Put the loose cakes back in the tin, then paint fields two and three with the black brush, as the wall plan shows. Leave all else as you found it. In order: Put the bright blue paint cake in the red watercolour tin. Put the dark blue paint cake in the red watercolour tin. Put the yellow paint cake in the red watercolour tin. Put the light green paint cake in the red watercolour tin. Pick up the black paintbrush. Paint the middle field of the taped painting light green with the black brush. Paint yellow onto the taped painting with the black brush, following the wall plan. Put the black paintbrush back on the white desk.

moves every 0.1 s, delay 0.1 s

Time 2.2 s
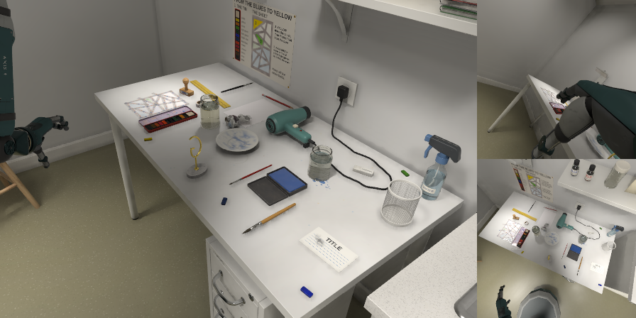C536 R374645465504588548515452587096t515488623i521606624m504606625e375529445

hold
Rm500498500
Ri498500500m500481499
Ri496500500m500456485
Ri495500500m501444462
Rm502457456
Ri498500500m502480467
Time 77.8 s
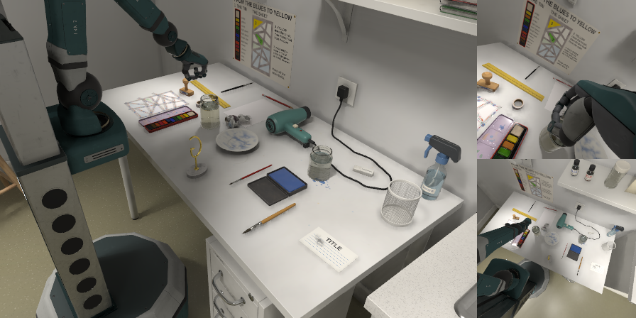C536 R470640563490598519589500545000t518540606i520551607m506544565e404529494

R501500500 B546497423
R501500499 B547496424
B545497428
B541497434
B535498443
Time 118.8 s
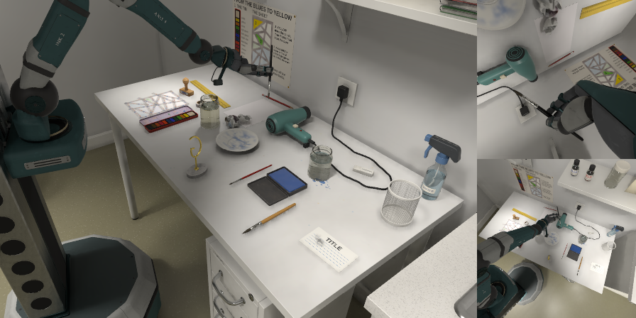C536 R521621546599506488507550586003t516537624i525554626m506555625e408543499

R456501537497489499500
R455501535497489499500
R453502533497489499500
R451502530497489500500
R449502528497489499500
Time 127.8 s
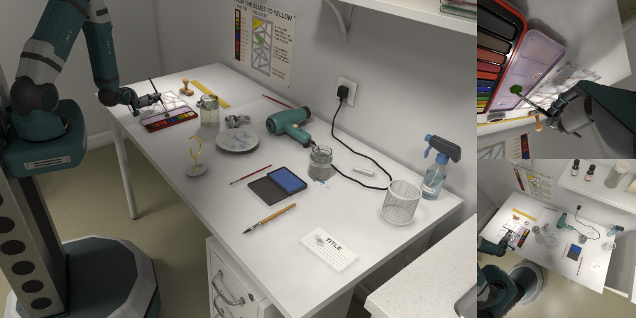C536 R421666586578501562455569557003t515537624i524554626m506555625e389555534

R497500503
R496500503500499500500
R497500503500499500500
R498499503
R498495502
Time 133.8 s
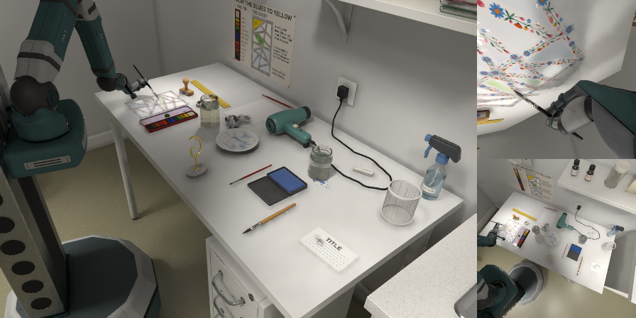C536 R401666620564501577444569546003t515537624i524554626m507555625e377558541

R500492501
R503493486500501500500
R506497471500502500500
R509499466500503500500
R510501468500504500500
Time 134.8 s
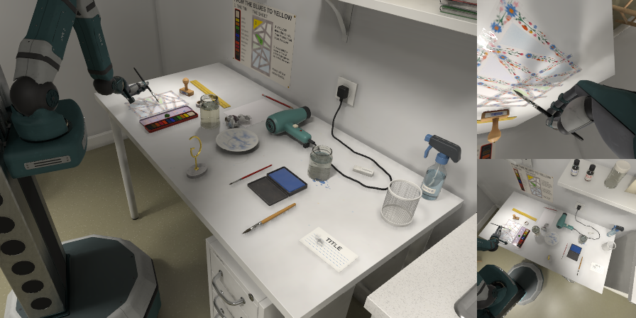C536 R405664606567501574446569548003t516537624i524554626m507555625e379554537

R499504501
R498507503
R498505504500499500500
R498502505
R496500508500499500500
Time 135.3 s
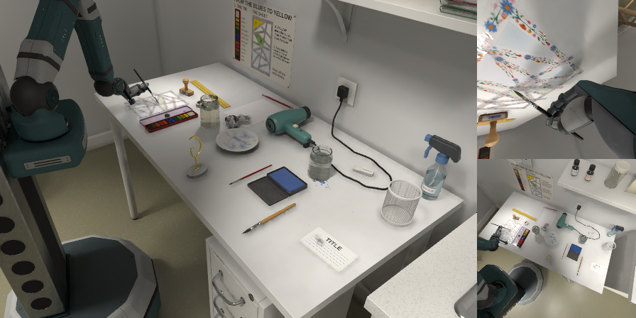C536 R404666608566501575446569548003t515537624i524554626m507555625e379556538

R495500512500498500500
R494500514
R494500514500498500500
R495499513
R495499512500499500500
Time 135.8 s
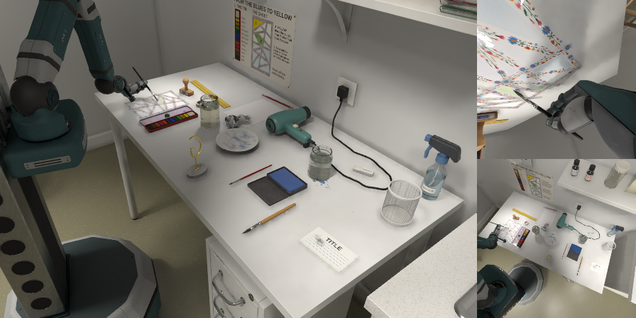C536 R401666615564501577444569546003t515537624i524554626m507555625e377557540

R497496508
R499493502
R502493491
R504497480500502500500
R506501475500502500500
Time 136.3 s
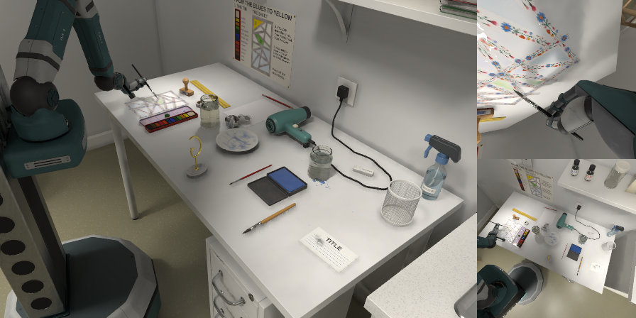C536 R401664613565501576444569546003t516537624i524554626m507555625e377555538

R506502477500502500500
R503504487
R499506497
R498505503
R499502504
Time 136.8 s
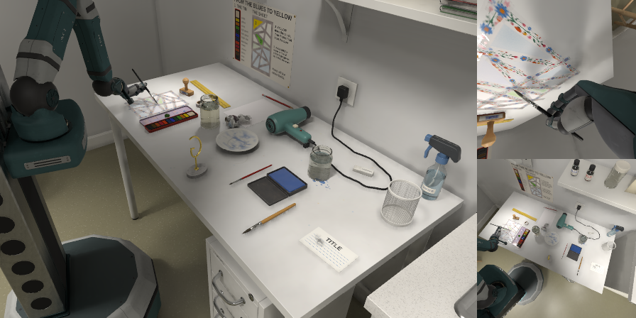C536 R402666607566501575445569547003t516537624i524554626m507555625e378556538

R498500507500499500500
R496500510
R495500512500499500500
R496499511500499500500
R498495508
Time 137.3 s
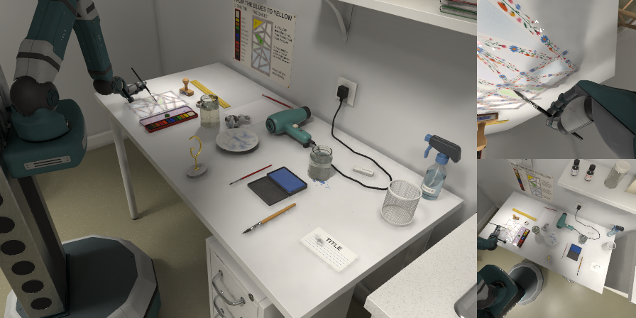C536 R401666612564501577444569546003t516537624i524554626m507555625e377556539

R499492504
R500488500
R500486499
R500490499
R500496500
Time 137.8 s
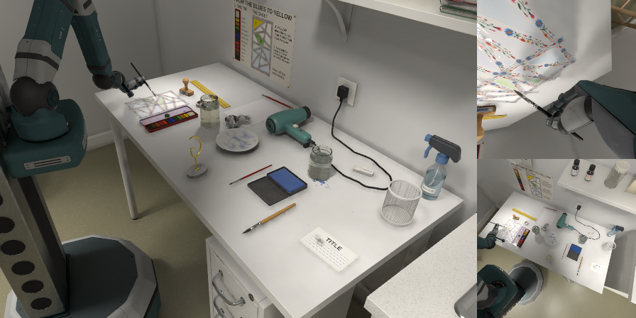C536 R401660613564501577444569546003t516537624i524554626m507555625e376552536

hold
hold
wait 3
R506491495501502500500
R514482490501504501500
R525476484501507501500
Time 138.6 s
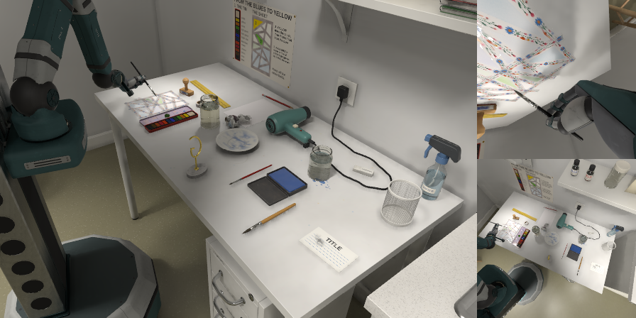C536 R402658612565501576445569547003t516537624i524554626m507555625e377550532

R535474479501509502500
R541474477501511502500
R544473476502512502500
R545474474502512502500
R545474473502512502500m499494497
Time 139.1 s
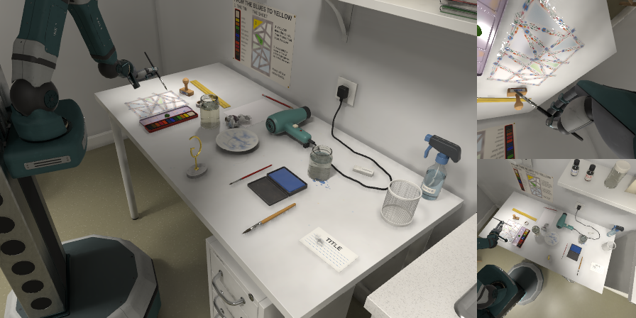C536 R421644601577502563451565558003t516537624i524554626m507555625e381540517

R544474473502512502500
R543475474502512502500
R544476474502512501500
R545478473502512501500
R546481472502513502500
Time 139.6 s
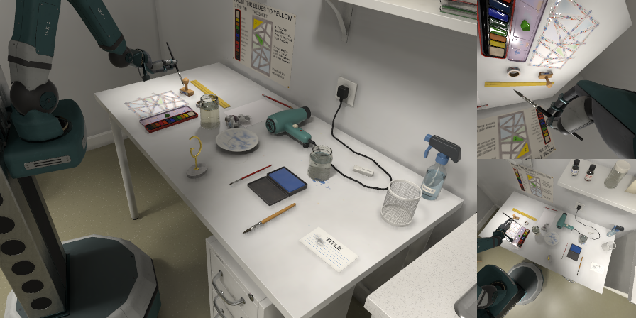C536 R444631587589502546463562569003t516537624i524554626m507555625e382535504

R546485470502513502500
R546489469502513501500
R546494468502513501500
R547497467503513501500
R548498467503513501500
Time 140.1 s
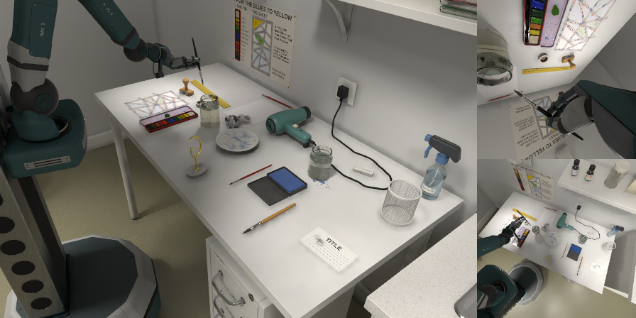C536 R467625571597504525478558578003t516537624i524554626m507555625e386534498

R548498467503513501500
R548498467503512501500
R547500467502512501500
R547501466502512501500
R547500467503512501500
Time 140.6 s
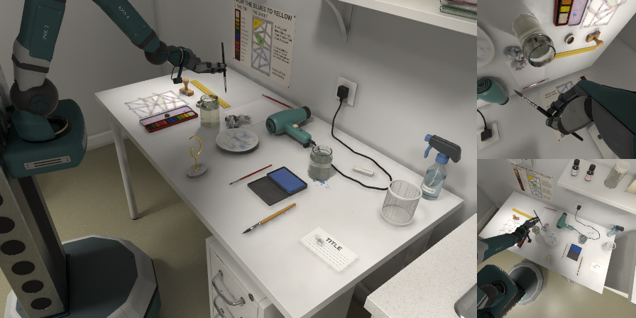C536 R492624554600505503495554584003t516537624i524554626m507555625e395537497

R546499467503511500500
R546500467503511500500
R547501466503511500500
R547501465503510500500
R545502465502510500500
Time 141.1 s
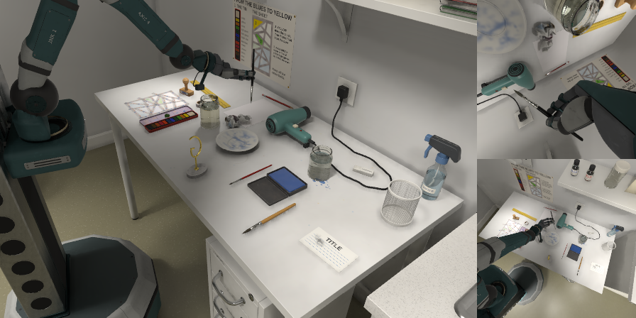C536 R516624537599506484511549586003t516537624i524554626m507555625e406542496

R542503466503509500500
R540504467503509500500
R539505467503508500500
R539506468502508500500
R539507469502507500500
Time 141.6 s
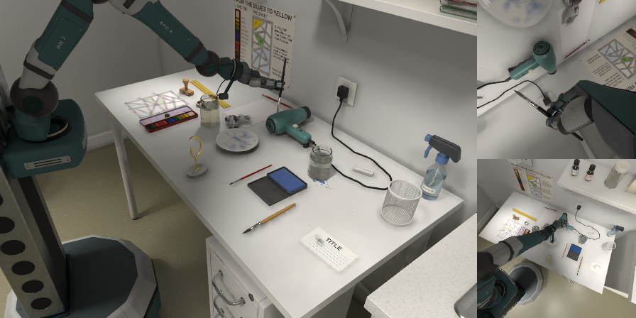C536 R537626519595508469524545586003t516537624i524554626m507555625e418549493

R538507469503507499500
R537507468503507499500
R536508468502507500500
R537508470502506500500
R536507472503506499500
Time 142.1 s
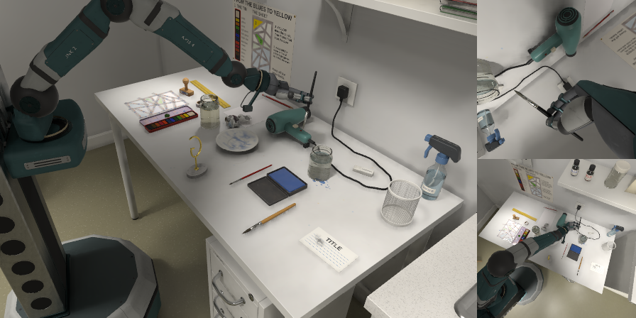C536 R557629502590509457535541584003t516537624i524554626m507555625e430560489

R529505476502505499500t501515495
R521503482501503500500
R511501491501502500500
hold
R500500500
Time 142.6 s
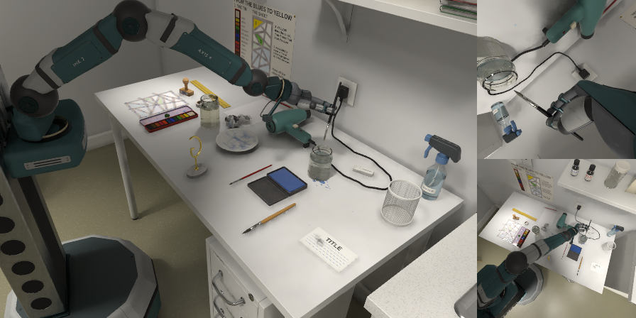C536 R568631493587510452541539583003t515537624i524554626m507555625e436567486

hold
hold
hold
hold
R499508498
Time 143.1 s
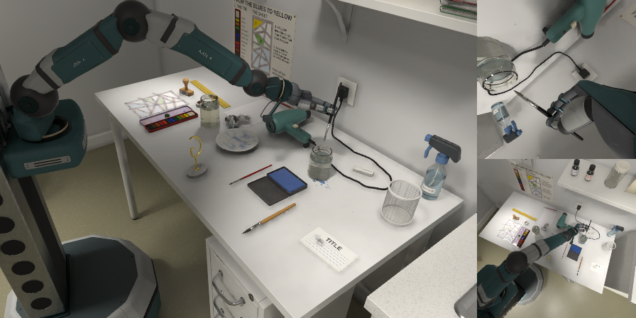C536 R568631493587510452541538583003t515537624i524554626m507555625e436567486

R498516496
R497523493500501500500
R495526490
R494527488500501500500
R494527489500501500500
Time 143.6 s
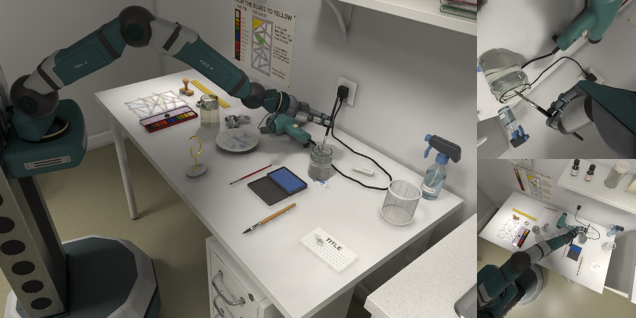C536 R566643489586510450543538582003t515537624i524554626m507555625e438571485

R495524492500501500500
R495518494
R493509499
R492502501
R496499497500501500500
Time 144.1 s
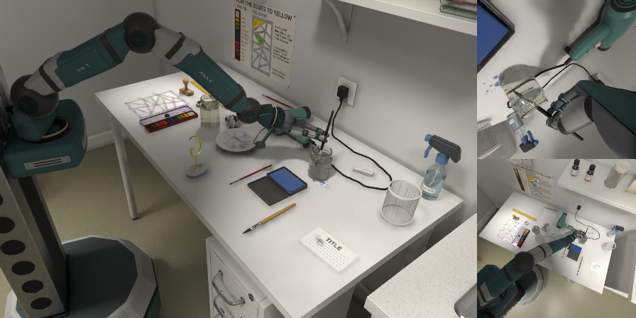C536 R563650487586510450543538581003t515537624i524554626m507555625e440573485

R503500490
R510501492
R512500500
R507499509500499500500
R499499513500498500500
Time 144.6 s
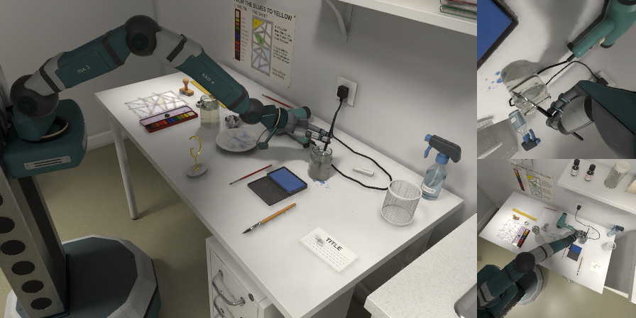C536 R567650486585510449544538581003t515537624i524554626m507555625e441576484

R492499508
R488500500
R493500492500501500500
R501499488500502500500
R509499492
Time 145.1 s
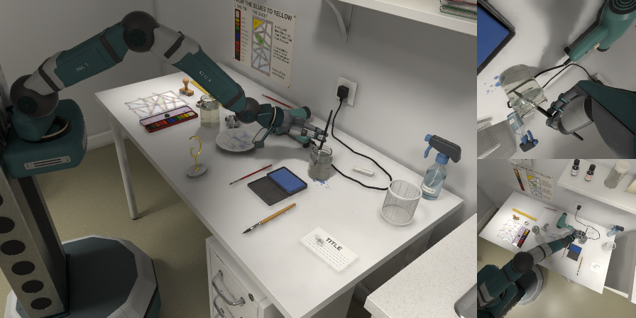C536 R564650485585510449544539581003t515537624i524554626m507555625e440574484

R512500499
R507500508500499500500
R499501513500498500500
R491500508
R487500500
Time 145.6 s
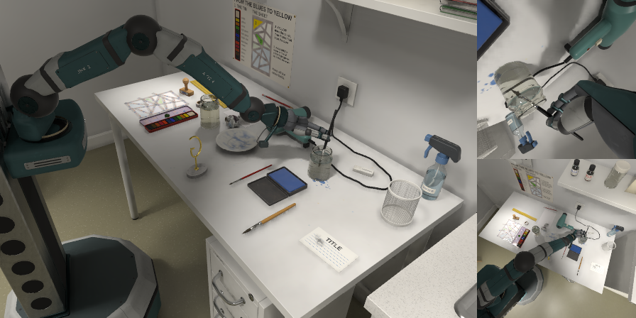C536 R565650488586510450543539582003t515537624i524554626m507555625e440575485

R492500492500501500500
R501499488500502500500
R510500492
R513500499
R507500507500499500500
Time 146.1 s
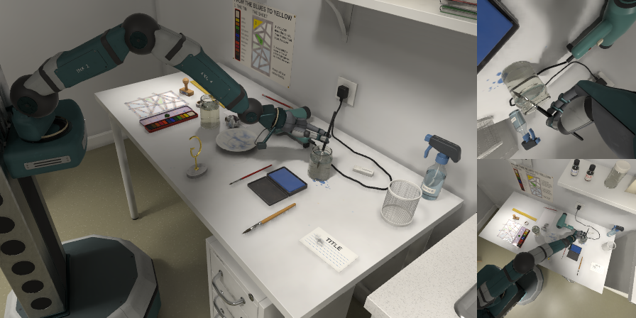C536 R566650485585510449544538581003t515537624i524554626m507555625e441576484

R499500512500498500500
R491499508
R487499500500500500500
R492500492500501500500
R500500488500502500500
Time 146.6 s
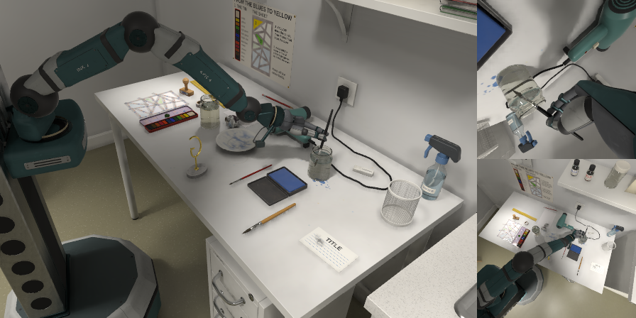C536 R563650486586510449544538581003t515537624i524554626m507555625e439573484

R505501494500501500500
R505500503
R503500506500499500500
hold
hold
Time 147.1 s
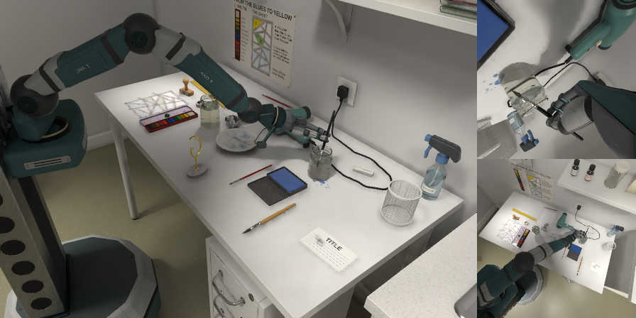C536 R565650486586510449544538581003t515537624i524554626m507555625e440575484

R500499500
hold
hold
R502494502
R503487505
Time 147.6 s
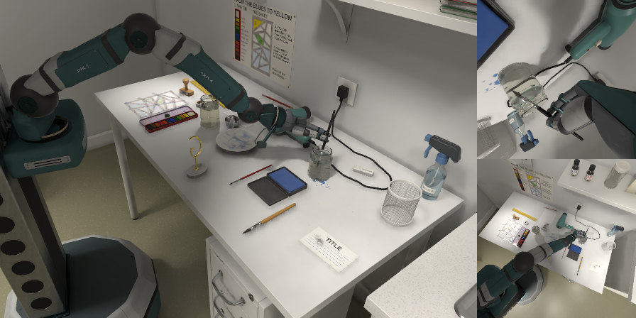C536 R565649486586510449544539581003t515537624i524554626m507555625e440574484

R505479508500499500500
R506474510500499500500
R507471512500498500500
R506470513
R498473513500498500500
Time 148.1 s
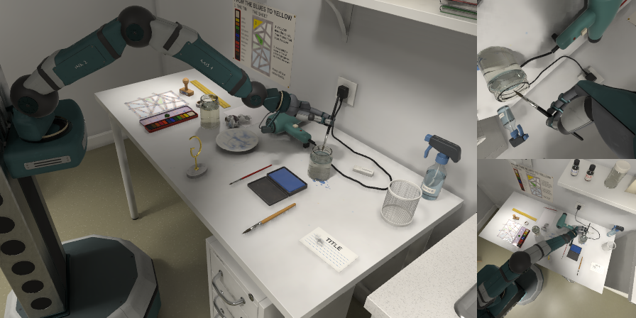C536 R568636492587510451542538582003t515537624i524554626m507555625e437570486

R488475515499497500500
R478472519498496500500
R472468524497495501500
R466470527497494501500
R463475530497493501500
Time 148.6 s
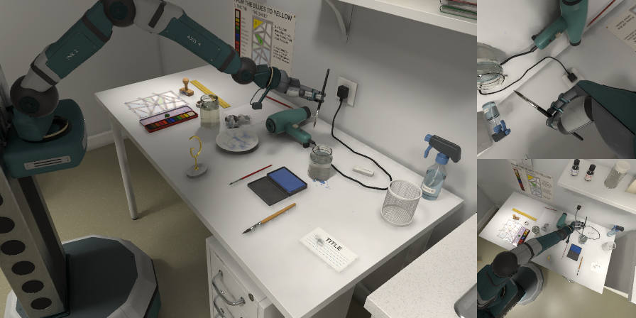C536 R556621503590509458535542584003t515537624i524554626m507555625e426555489

R460482531496493501500
R458489532496492500500
R457495533496492500500i498492497
R457500534496491501500
R456502534496491501500
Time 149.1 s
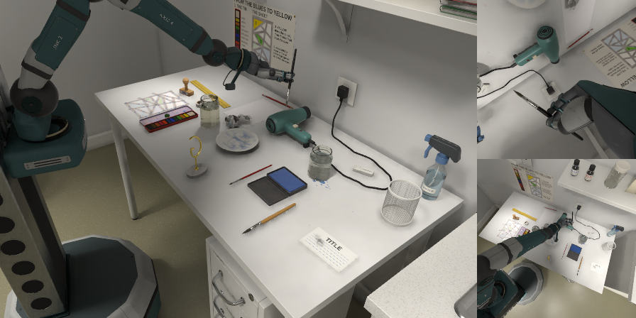C536 R535616520595507471523548585003t515537624i524554626m507555625e410543492

R455502533496491500500
R454502533496490500500
R453503534496490500500
R453502535497489500500
R454502534497489500500
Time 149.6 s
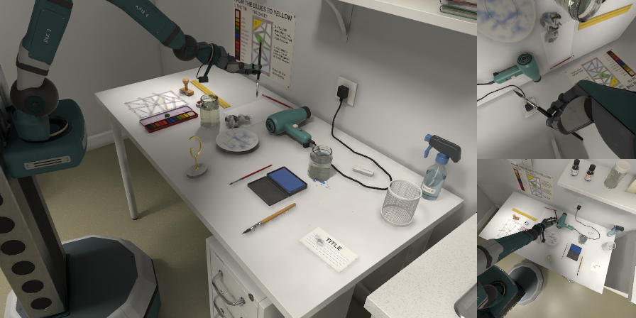C536 R511616538599505487508554584003t515537624i524554626m507555625e397537493

R454502533496489500500
R455502532496489499500
R454502532496488499500
R454503531496488499500
R453502531496488499500
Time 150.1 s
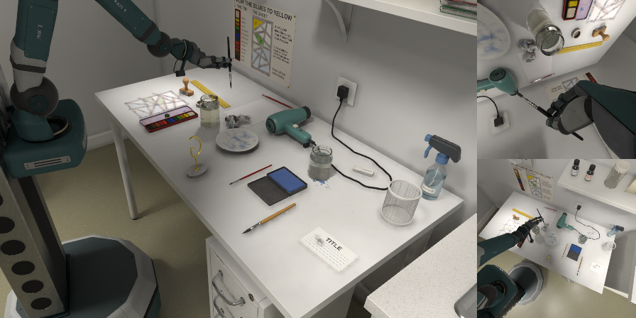C536 R487617554600503507492559580003t515537624i524554626m507555625e386533493

R453501531497487499500
R453504531497487499500
R454509530496487499500
R455516529496487499500
R457523527497488498500
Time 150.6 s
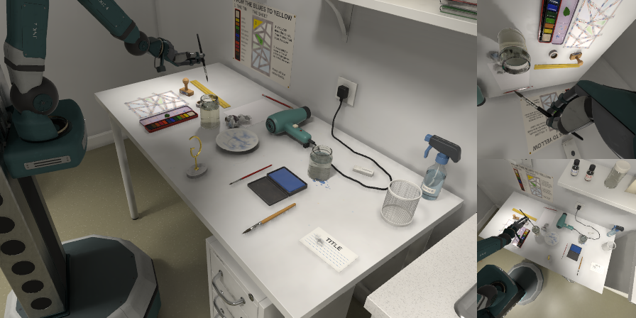C536 R463621569596502529477565573003t515537624i524554626m507555625e379531493

R461532524498489499500
R466541520498490499500
R471547516498492499500
R475549514498493499500
R477550513499493499500
